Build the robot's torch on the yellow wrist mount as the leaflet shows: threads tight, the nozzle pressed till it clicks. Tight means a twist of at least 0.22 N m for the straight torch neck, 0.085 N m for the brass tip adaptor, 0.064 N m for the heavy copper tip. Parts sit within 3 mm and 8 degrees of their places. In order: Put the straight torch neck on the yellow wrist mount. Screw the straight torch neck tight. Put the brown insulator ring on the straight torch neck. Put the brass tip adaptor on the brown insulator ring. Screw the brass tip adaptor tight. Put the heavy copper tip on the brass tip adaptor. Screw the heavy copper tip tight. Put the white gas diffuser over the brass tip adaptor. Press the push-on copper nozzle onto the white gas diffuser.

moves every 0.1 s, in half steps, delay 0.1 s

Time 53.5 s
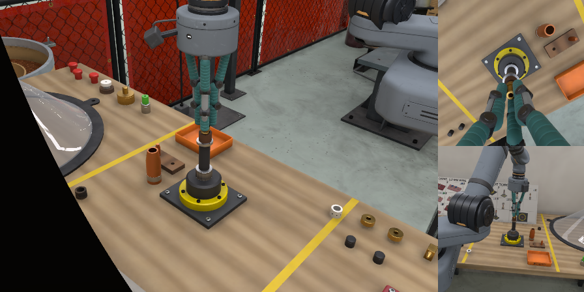C533 R497593413499600499422500562012e544497441

R500502500501564498500
R500502500500524500500
hold
hold
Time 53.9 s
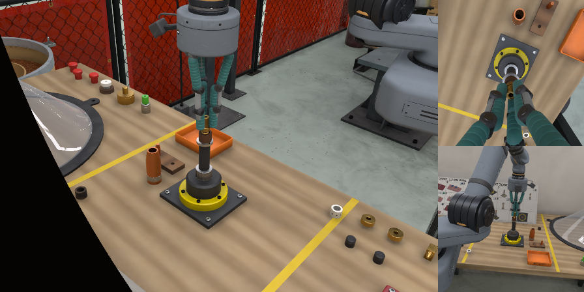C533 R497593413499600499461500592012e545498442

R500502500501498498514
R500502500500498500509
hold
R500502500500500500500
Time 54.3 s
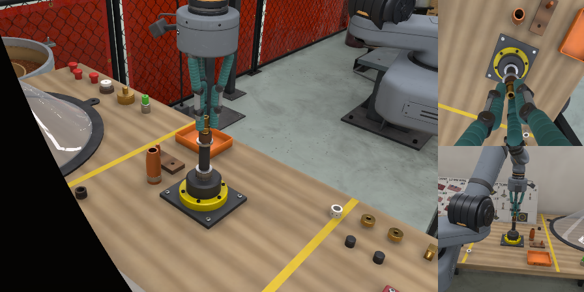C533 R497594413499600499461500592019e545498441

R498502499501492498500
R498500499500456500500
R498500499500416500500
R500500500498398499500
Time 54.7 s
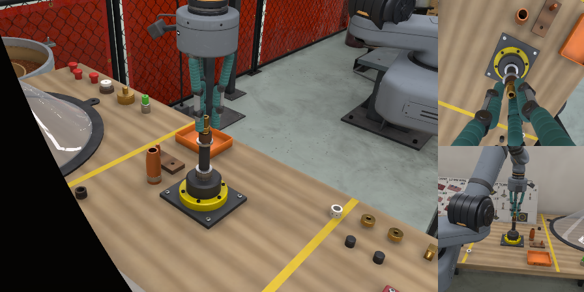C533 R497593413499600499449500586021e544498441

R500500500498394499500
R499500502498394499500
R499500502500394500500
R500500500500394500500
